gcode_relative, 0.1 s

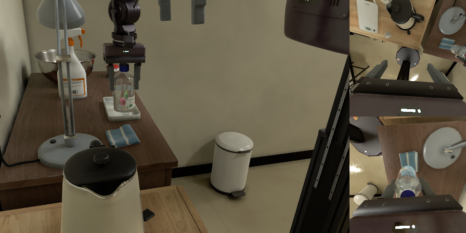R 507 -291 163, 0 0 -100, 100 4 0, 61. L 460 18 397, -8 7 -99, 16 -98 -9, 110. Camera 654 553 453, -32 -86 -41, -95 32 7

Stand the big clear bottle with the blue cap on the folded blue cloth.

T1 G91 G1 X1.3 Y5.5 Z-15.1 A0.0 B0.0 C0.0 S51.4
